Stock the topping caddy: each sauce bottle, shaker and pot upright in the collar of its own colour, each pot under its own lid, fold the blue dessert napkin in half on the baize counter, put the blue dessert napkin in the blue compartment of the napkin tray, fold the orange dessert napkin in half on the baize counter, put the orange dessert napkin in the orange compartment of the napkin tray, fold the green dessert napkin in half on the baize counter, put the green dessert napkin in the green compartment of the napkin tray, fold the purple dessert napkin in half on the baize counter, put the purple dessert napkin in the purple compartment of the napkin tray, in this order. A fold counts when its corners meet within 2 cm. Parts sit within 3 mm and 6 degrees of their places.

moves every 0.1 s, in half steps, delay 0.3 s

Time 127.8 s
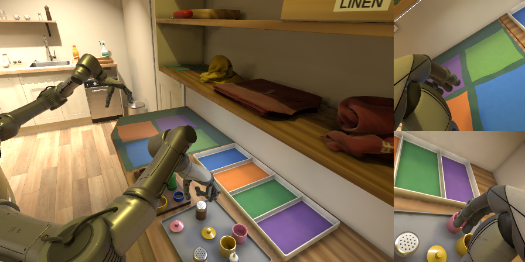C527 R508635384500600500600500495057t513514634i526588636m507588635r489543571e456588301 L400601518501600500423500437104t509510633i525388635m507387635r489387631e309599525

R550498409500508498500
R548498409500510498500
R544500411500510498500
R543506417500510498500
R539518427500508500500
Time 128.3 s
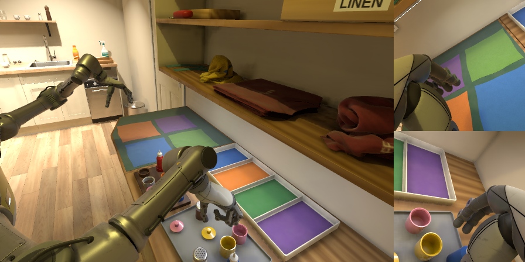C527 R522635361500600500599500487057t513514634i526588636m507588635r489543571e449586289 L400601518501600500423500437104t509510633i525388635m507387635r489387631e309599525

R525544454500506500500
R509572481
R498582498
R496576502
R496556502
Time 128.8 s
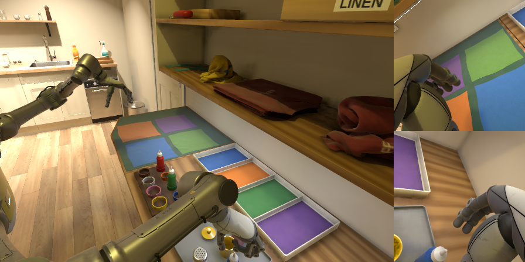C527 R531644345500600500598500481057t513514634i526588636m507588635r489543571e447588285 L400601518501600500423500437104t509510633i525388635m507387635r489387631e309599525

R496538500
R496518500
R496504500
hold
hold
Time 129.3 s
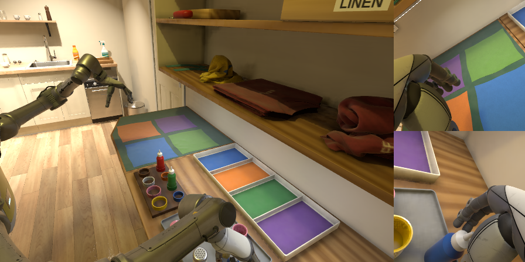C527 R531658346500600500598500481057t513514634i526588636m507588635r489543571e448592285 L400601518500600500423500437104t509510633i525388635m507387635r489387631e309599525

hold
hold
hold
R496496502
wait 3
R500498506t500503500i500497500m500497500
R501498508t501505500i500495500m500495500
R500498506i500495500
R498496502t501504500i500494500m500495500
